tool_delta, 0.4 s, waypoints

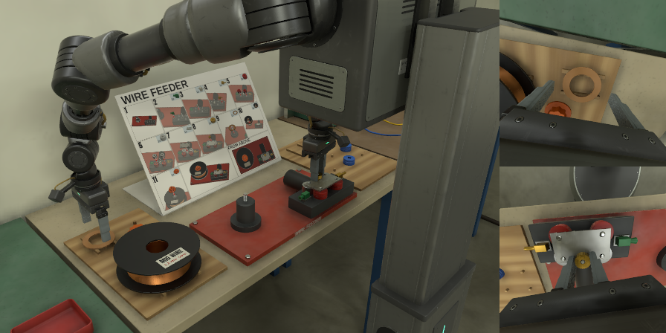R 187 637 1181, 0 100 0, -60 0 -80, 26. L -400 673 980, 0 100 0, -66 0 75, 102. Base. Camera 731, -1 46 89, 100 1 0

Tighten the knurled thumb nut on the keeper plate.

R500500499500500478510 L500500500
